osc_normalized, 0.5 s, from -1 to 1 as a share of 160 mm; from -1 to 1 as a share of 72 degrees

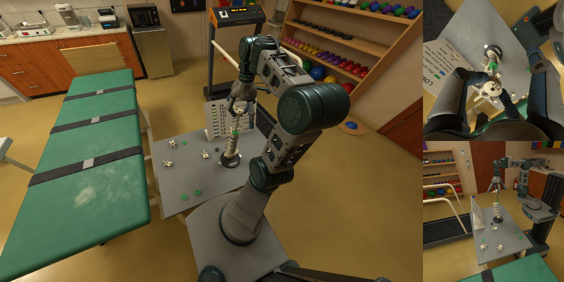R 439 -178 426, 0 0 -100, -4 100 0, 34, tips 0 -27 157, 97 0 156, 0 27 157, -109 0 151. Base. Head -22 52. Camera 10 135 858, 58 -23 -78, -37 -93 0

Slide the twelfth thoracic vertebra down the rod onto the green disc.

[-0.002, 0.001, -0.023, 0.000, 0.000, 0.000, 0.75, 0.000, 0.000, 0.000, 0.000, 0.000, 0.000, 0.000, 0.000, 0.000, 0.000, 0.000, 0.000, 0.000, 0.000, 0.000, 0.000, 0.000]
